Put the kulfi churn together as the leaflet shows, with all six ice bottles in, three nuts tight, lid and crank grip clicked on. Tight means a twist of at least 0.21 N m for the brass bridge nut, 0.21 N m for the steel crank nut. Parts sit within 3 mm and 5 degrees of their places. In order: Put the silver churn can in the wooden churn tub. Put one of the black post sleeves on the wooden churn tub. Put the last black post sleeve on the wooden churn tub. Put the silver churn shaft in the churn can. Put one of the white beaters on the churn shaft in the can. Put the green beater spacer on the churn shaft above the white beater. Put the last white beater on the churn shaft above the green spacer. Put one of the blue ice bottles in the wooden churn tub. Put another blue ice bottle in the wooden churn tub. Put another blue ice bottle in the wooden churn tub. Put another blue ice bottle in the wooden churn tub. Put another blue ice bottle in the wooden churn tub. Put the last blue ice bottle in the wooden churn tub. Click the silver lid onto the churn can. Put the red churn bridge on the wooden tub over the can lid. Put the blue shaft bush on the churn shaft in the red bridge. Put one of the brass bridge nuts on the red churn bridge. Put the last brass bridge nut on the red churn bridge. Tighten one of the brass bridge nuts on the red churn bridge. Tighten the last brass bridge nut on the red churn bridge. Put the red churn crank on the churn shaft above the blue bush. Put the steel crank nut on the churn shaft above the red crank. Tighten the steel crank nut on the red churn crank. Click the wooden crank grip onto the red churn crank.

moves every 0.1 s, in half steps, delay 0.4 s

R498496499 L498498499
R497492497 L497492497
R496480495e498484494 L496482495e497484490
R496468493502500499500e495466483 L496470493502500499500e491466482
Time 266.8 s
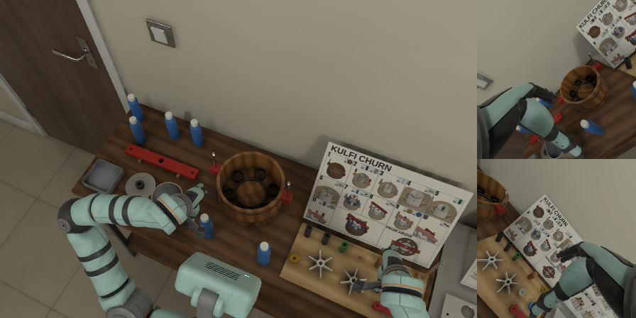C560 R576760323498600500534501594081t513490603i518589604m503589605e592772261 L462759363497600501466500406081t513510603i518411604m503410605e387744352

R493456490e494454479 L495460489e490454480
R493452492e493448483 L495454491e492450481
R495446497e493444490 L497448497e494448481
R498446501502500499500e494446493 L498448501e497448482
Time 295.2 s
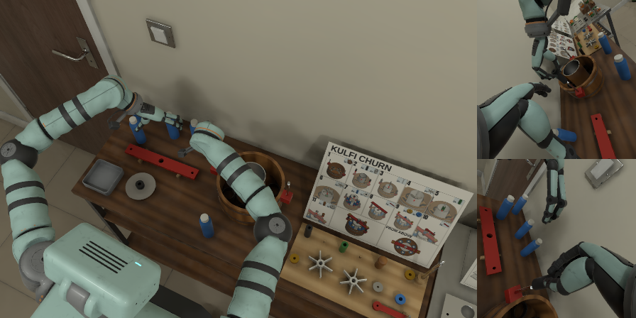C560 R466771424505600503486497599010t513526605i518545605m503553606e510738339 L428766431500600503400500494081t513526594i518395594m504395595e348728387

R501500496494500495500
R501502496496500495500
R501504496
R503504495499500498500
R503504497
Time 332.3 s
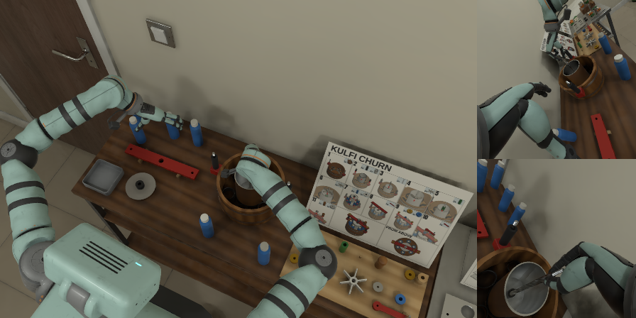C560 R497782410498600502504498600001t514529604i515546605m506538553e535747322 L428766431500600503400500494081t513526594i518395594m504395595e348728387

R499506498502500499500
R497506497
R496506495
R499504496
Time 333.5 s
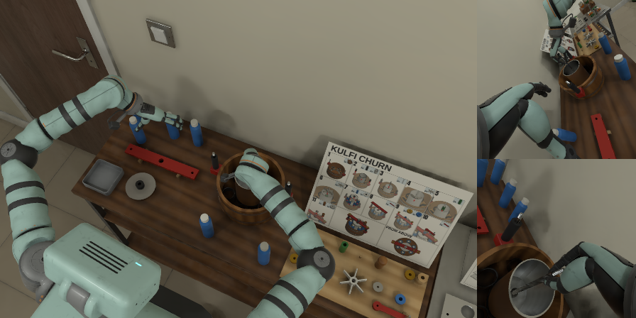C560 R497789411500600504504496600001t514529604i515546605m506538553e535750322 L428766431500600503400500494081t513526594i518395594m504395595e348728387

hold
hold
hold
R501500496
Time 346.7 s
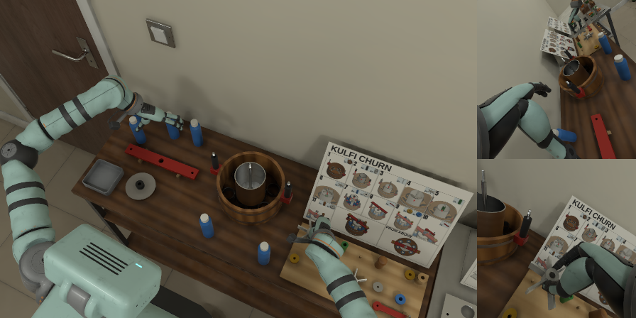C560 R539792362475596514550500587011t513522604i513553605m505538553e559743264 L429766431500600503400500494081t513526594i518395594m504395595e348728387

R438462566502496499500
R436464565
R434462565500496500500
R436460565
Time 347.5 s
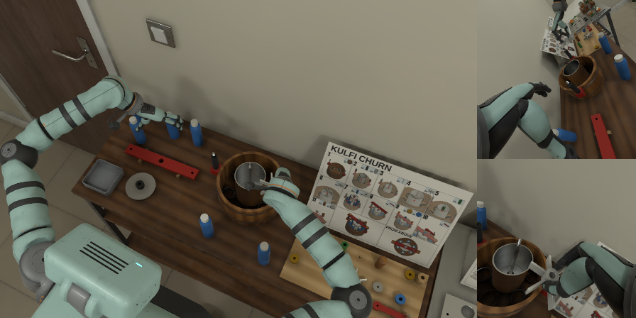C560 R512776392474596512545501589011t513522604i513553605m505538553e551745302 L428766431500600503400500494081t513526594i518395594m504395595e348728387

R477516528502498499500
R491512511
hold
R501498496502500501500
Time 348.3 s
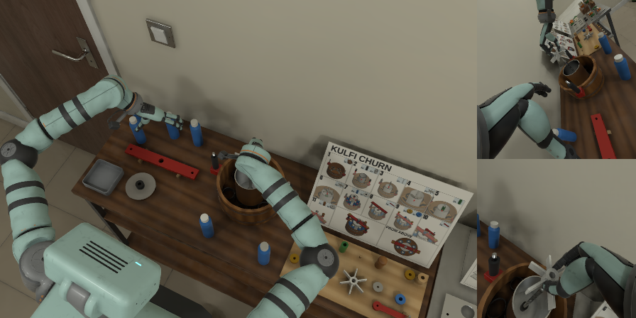C560 R496773411474596511541501591011t513522604i513553605m505538553e536744322 L428766431500600503400500494081t513526594i518395594m504395595e348728387

R503496495
hold
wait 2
R507510496501500498500
R512524497
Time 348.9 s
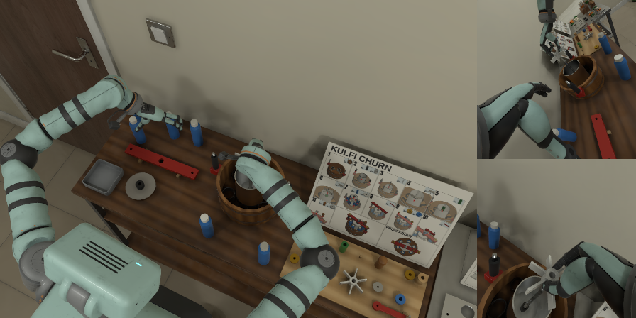C560 R496773411473596511541501591011t513522604i513553605m505538553e536744322 L428766431500600503400500494081t513526594i518395594m504395595e348728387

R508530498
R501530496
R499524496
R499520496
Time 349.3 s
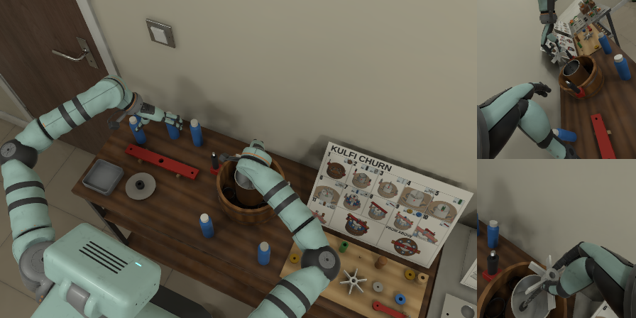C560 R497776411475596512541500591011t513522604i513553605m505538553e537746321 L428766431500600503400500494081t513526594i518395594m504395595e348728387

R499518496
R499518498
R502528499
R503540497
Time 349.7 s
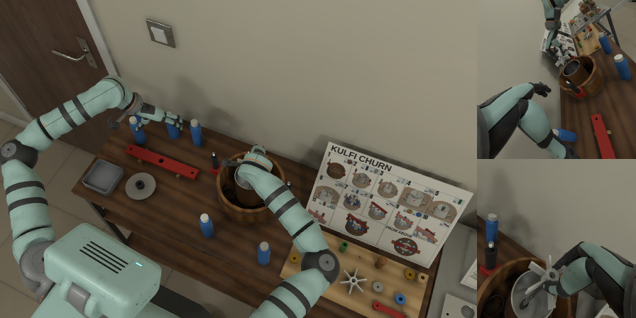C560 R497781411475596512541500591011t513522604i513553605m505538553e537749320 L428766431500600503400500494081t513526594i518395594m504395595e348728387

R501546498
R499550496
R497552497
R498554499
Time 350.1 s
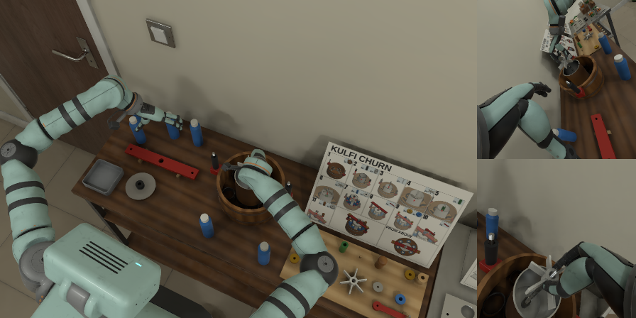C560 R497788411475596512541500591011t513522604i513553605m505538553e537752320 L428766431500600503400500494081t513526594i518395594m504395595e348728387

R499556498
R499556498
R499552498
R501544496e491518498
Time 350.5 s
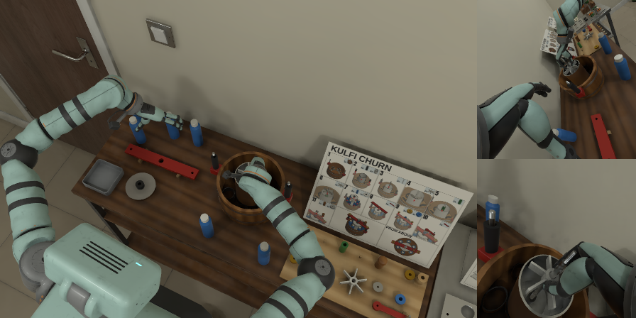C560 R497800411474596512541500591011t513522604i513553605m505538553e536759319 L428766431500600503400500494081t513526594i518395594m504395595e348728387

R501532496
R501520498
R499510498
hold
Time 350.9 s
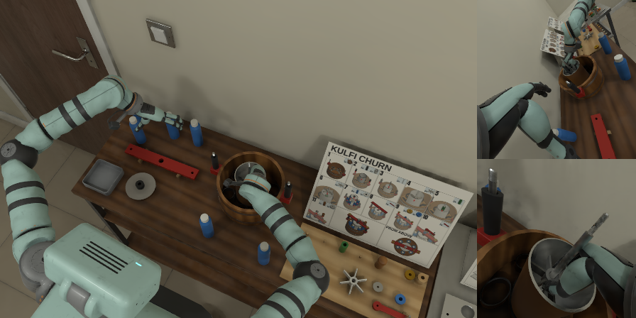C560 R497812411474596512541500591011t513522604i513553605m505538553e533766318 L428766431500600503400500494081t513526594i518395594m504395595e348728387

hold
Rt500508498i501491498
Rt500503499i500497499
Rt500499500i500501500
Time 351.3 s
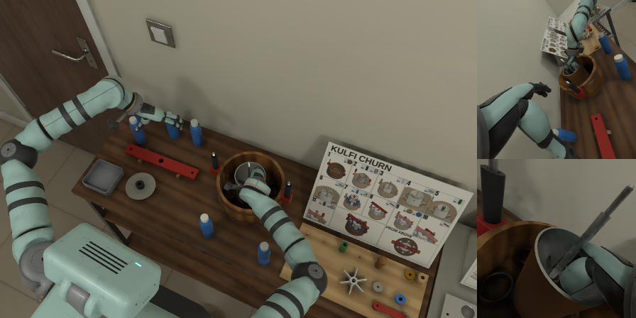C560 R497817411474596512541500591011t513522604i513553605m505538553e532768318 L428766431500600503400500494081t513526594i518395594m504395595e348728387

Rt500499500i500501500
Rt500498500i500502500
Rt500498500i500502500
Rt500495500i500507500m500500501
Rm500499505
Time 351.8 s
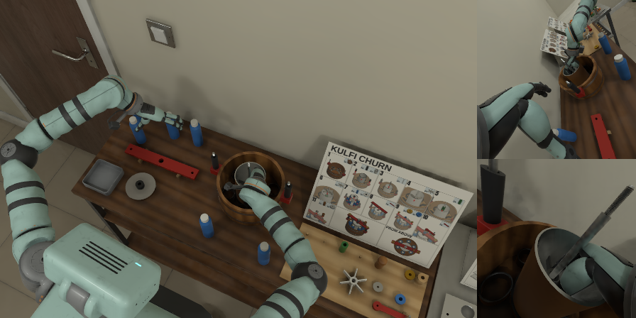C560 R497817411474596512541500591012t512521604i513554606m505538553e532768318 L428766431500600503400500494081t513526594i518395594m504395595e348728387

Rt500498500m500498506
Rm500499506
Rm500500505
R501496498
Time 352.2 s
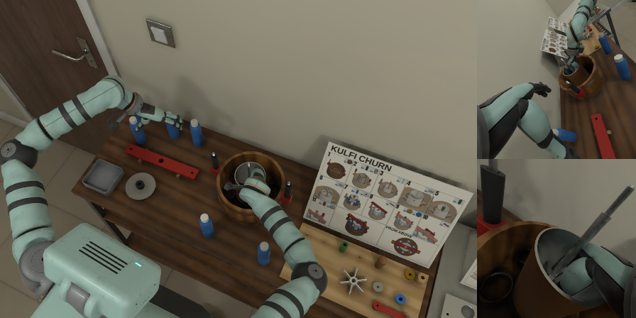C560 R497817411474596512541500591017t512518605i513557606m505538553e532768318 L428766431500600503400500494081t513526594i518395594m504395595e348728387

R503496495
hold
R501492496
R501470496
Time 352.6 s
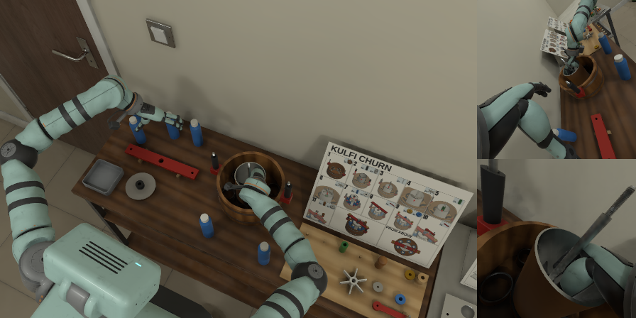C560 R497817411475596512541500591020t512516604i513562606m505536560e532768318 L428766431500600503400500494081t513526594i518395594m504395595e348728387

R501444496
R498426494
R498414494
R510412491
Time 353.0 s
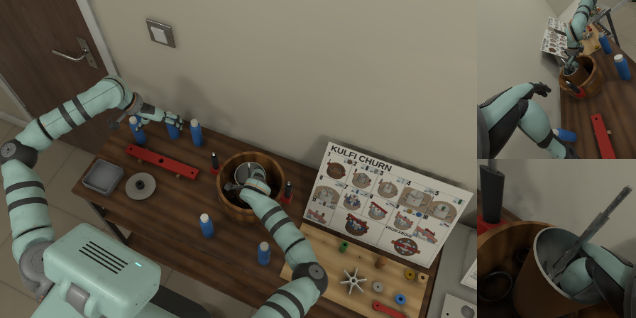C560 R497816411475596512541500591021t512516604i513562606m505536562e533767317 L428766431500600503400500494081t513526594i518395594m504395595e348728387

R529412485500502500500
R552428466500504500500
R571446450500506500500
R579460441500506500500
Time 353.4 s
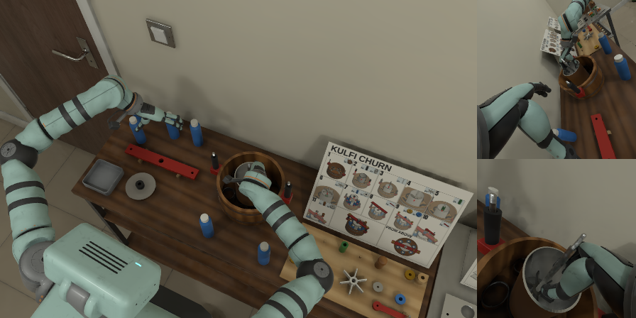C560 R497802410475596512541499591021t512516604i513562606m505537562e535760318 L428766431500600503400500494081t513526594i518395594m504395595e348728387

R580468439498506501500e547470434
R581472441498506501500
R581474443498506501500
R579474443498504501500
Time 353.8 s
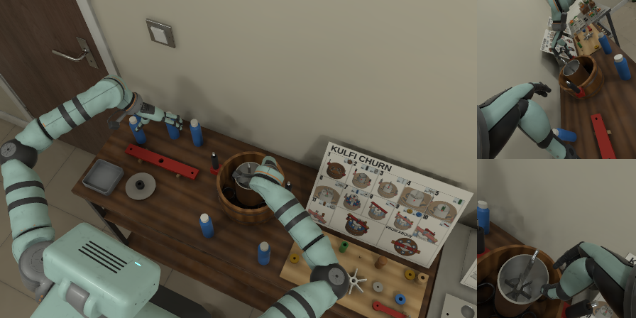C560 R507786404475596513544499590021t512516604i513562606m505537562e544752311 L428766431500600503400500494081t513526594i518395594m504395595e348728387

R579474443500504500500
R581474443500506500500
R581472443498506501500
R581470443498506501500
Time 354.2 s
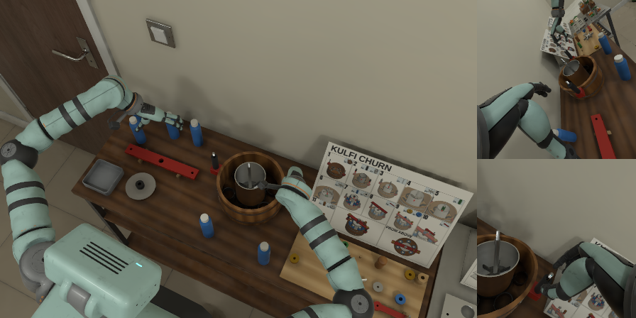C560 R525780391476596514548499588021t512516604i513562606m505537562e553746296 L428766431500600503400500494081t513526594i518395594m504395595e348728387

R581472441
R582482438500506500500
R581498441500508500500
R568528449498508501500
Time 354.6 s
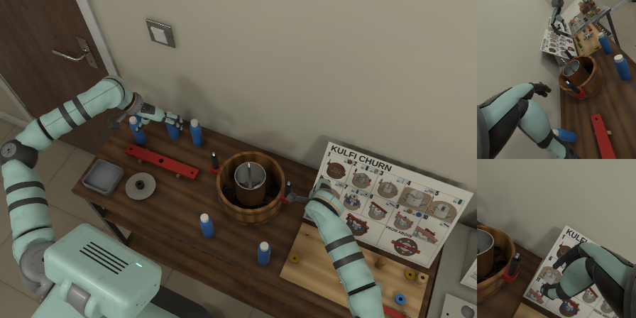C560 R543774379476596515551499586021t512516604i513562606m505537562e558741279 L429766431500600503400500494081t513526594i518395594m504395595e348728387

R553558459498508501500
R533582478499506498500
R516594491499506498500
R507600496500506500500
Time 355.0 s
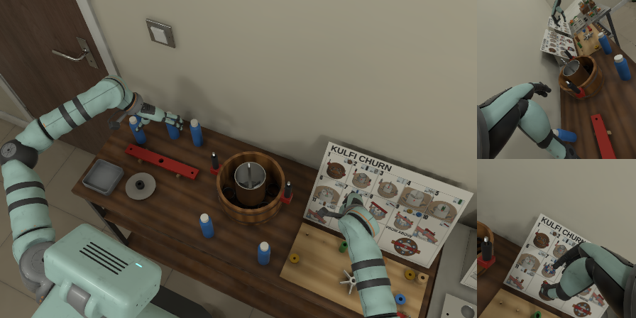C560 R561771366476596516555499584021t512516604i513562606m505537562e559735265 L429766431500600503400500494081t513526594i518395594m504395595e348728387

R501600498500506500500
R499596498
R500584500502504499500
R499562498502504499500
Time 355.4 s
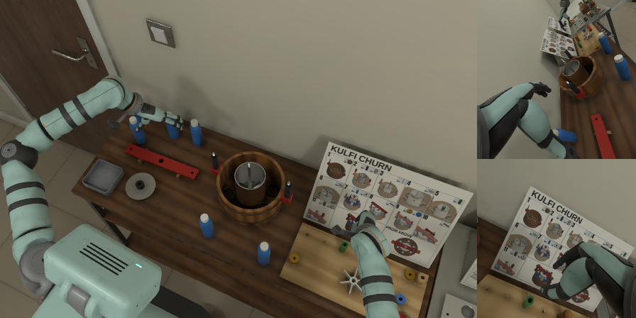C560 R570789361477596517559500581021t512516604i513562606m505537562e559740260 L429766431500600503400500494081t513526594i518395594m504395595e348728387

R497542497499504498500
R498520499
hold
hold
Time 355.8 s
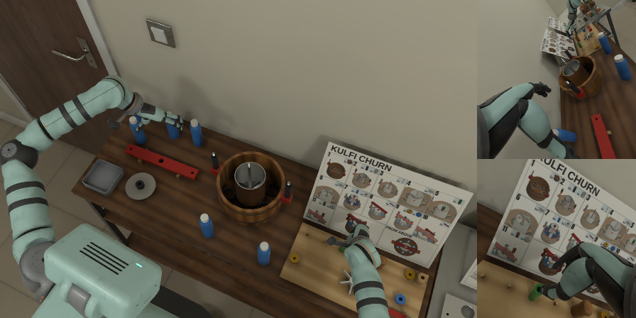C560 R571810361477596518562500579021t512516604i513562606m505537562e559751262 L429766431500600503400500494081t513526594i518395594m504395595e348728387

hold
hold
R498496499
R496496499
